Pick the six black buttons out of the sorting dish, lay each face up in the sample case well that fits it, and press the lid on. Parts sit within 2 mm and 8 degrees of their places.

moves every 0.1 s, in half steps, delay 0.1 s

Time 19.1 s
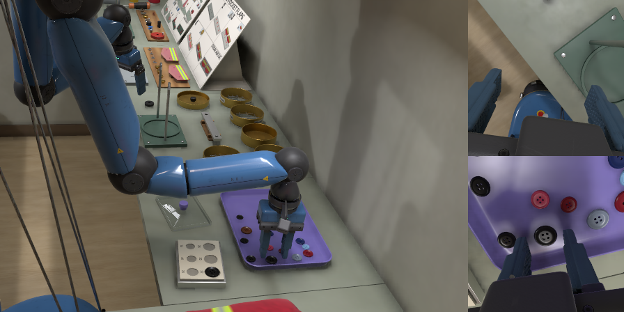C529 R550704517499600500599501512038e471649505 L445681671514597522585500447094e398654595

hold
hold
R500502500
R500504500
R499508502
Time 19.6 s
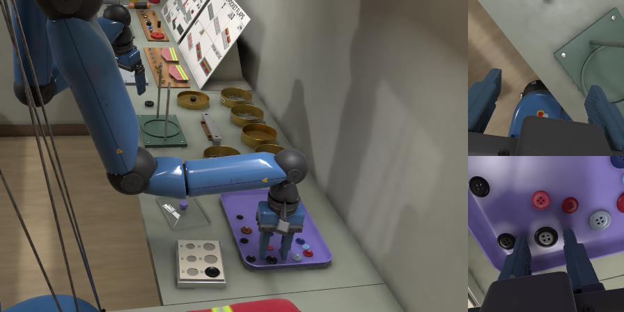C529 R550705517499600500599501512038e471650504 L445681671514597522585500447094e398654595

R500512503
R499512502
R500510500
R500508500
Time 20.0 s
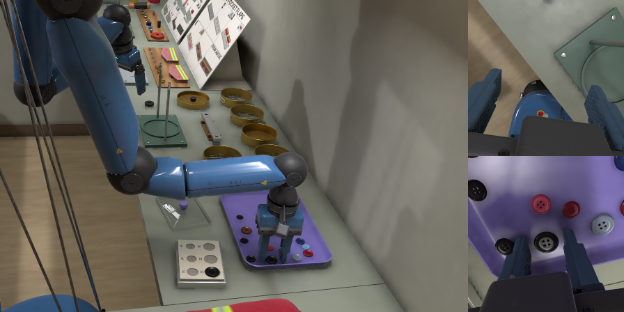C529 R550707517499600500599501512038e471650505 L445681671514597522585500447094e398654595

R502504501
hold
hold
R500500500500500500497
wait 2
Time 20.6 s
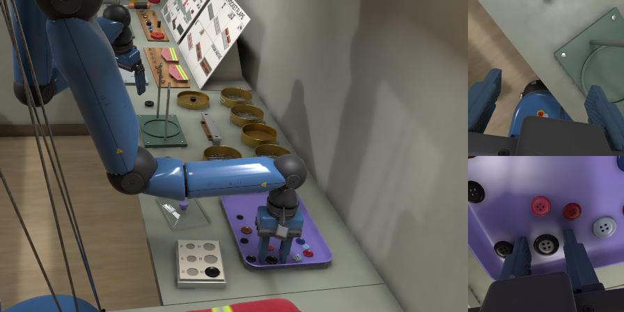C529 R550708517500600500599500512038e471650505 L445681671514597522585500447094e398654595

hold
R500500500500500500497
hold
R500500500500500500497
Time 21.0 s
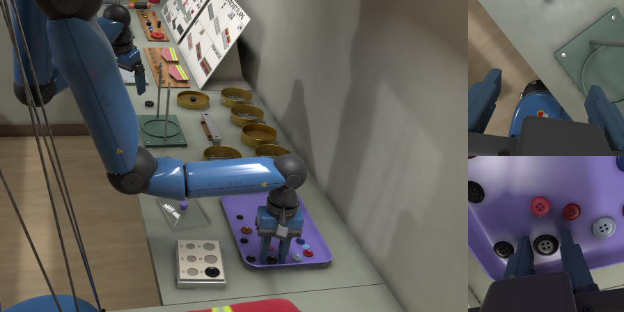C529 R550708517500600500599500512032e471650505 L445681671514597522585500447094e398654595

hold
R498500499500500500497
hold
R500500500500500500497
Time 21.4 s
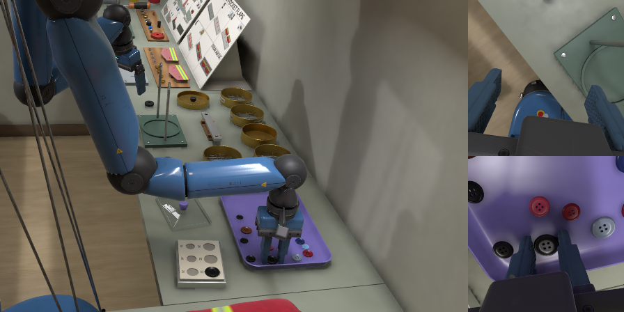C529 R550708517500600500599500512027e471650505 L445681671514597522585500447094e398654595

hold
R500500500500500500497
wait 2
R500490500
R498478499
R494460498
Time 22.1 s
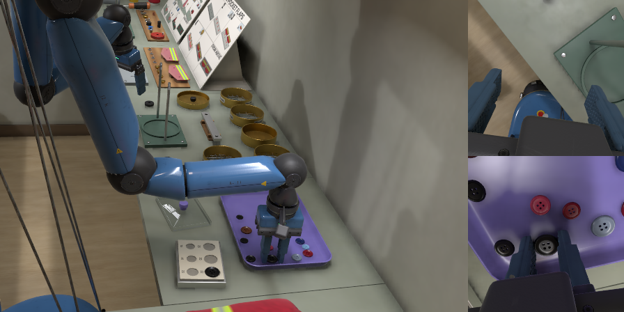C529 R550707517500600500599500512027e471650505 L445681671514597522585500447094e398654595

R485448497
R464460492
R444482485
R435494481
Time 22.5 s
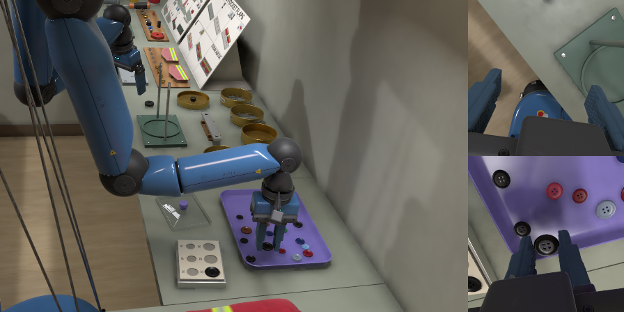C529 R544698516500600500599500512028e467651504 L446681671514597522585500447094e398654595

R433498480
R435500481
R434500483
R434500483
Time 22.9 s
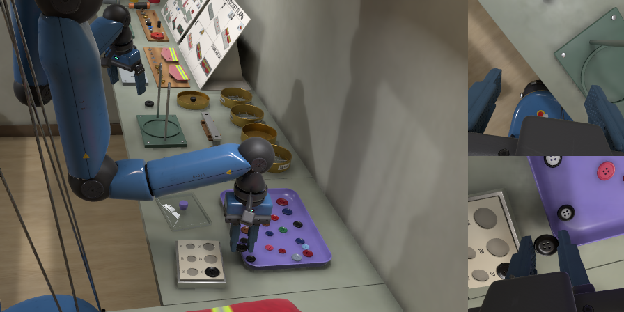C529 R529698512500600500599500512027e453654501 L445681671514597522585500447094e398654595

R434502483
R446514486
R463524491
R482524495500500500497
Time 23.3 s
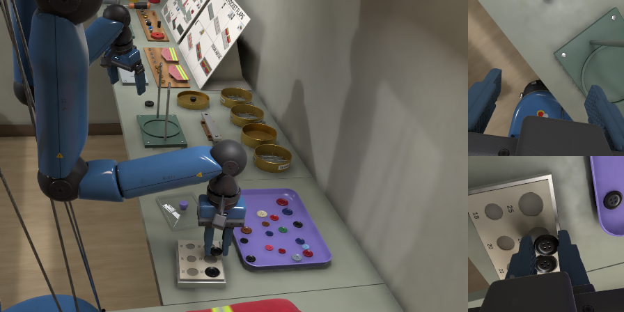C529 R516700508500600500599500512027e439654500 L445681671514597522585500447094e398654595

R496518499
R502510501
hold
hold
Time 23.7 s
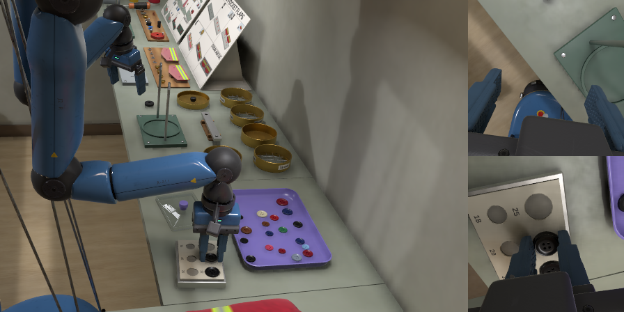C529 R515703508500600500599500512027e436654499 L446681671514597522585500447094e398654595

hold
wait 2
R500500500
R500502500
R498502499
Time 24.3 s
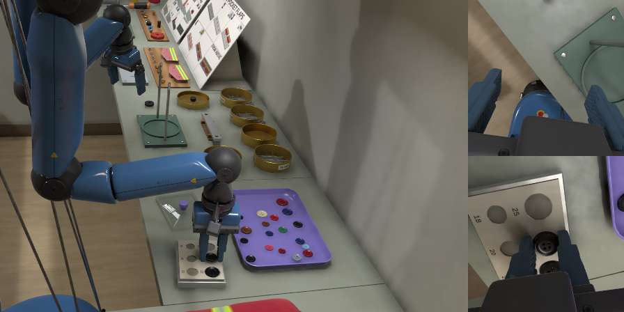C529 R515703508500600500599500512027e436654499 L445681671514597522585500447094e398654595

hold
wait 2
R500500500500500500507
hold
hold
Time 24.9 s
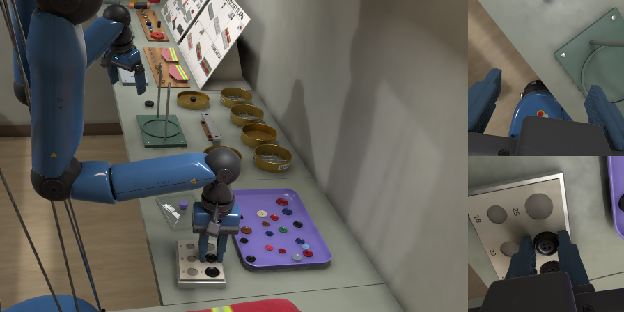C529 R515703508500600500599500512027e436654499 L445681671514597522585500447094e398654595

hold
hold
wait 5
R501492498
R503482502500502500500
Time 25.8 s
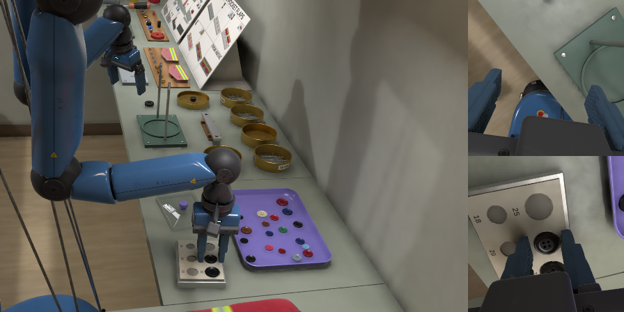C529 R515703508500600500599500512034e436654499 L445681671514597522585500447094e398654595

R515474513500514500500
R529474525500526500500
R540484533500532503500
R547494538502536501500
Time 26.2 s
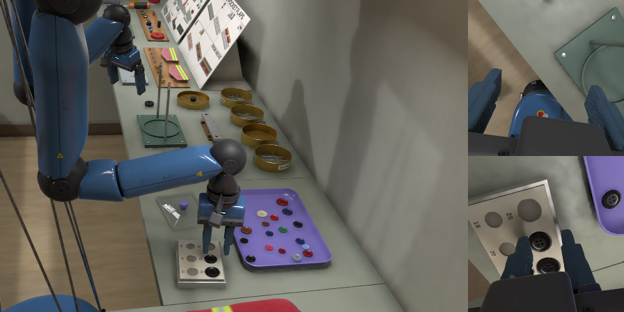C529 R518698511500600500600500501034e441654500 L445681671514597522585500447094e398654595

R549498542500536500500
R549500542500536500500
R547500541500536500500
R547500541500534500500
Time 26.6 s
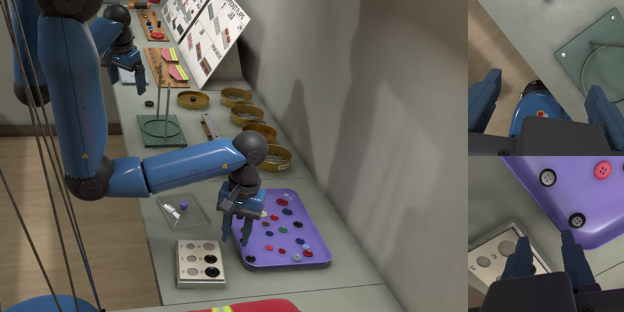C529 R529698520499600500596501474034e453654502 L446681671514597522585500447094e398654595

R547500541501534498500
R547498541501536498500
R549498542500536500500
R549498542500536500500
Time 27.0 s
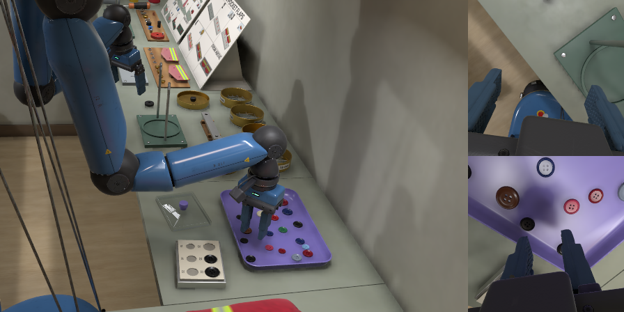C529 R540698529500600500586500448034e464651506 L445681671514597522585500447094e398654595

R546500542501534498500
R546500542501534498500
R547498541500536500500
R549498542500536500500
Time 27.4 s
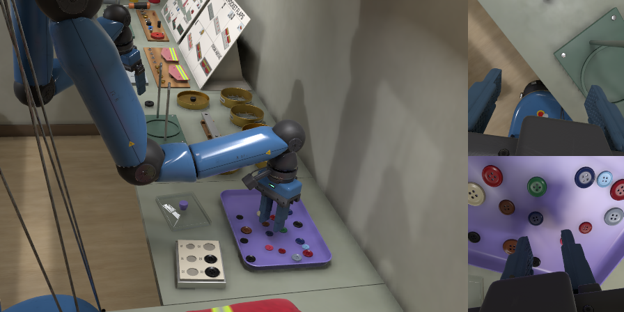C529 R551698538499600500568500427034e476647512 L445681671514597522585500447094e398654595

R549498542501536498500
R547498541501536498500
R547500541500534500500
R545504537500534500500
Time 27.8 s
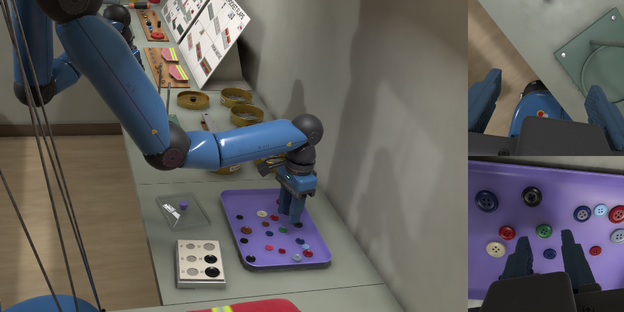C529 R562698548500600500545500411034e487640518 L445681671514597522585500447094e398654595

R532518527501528498500
R517532514501520498500
R507530505501510498500
R502518501501504498500
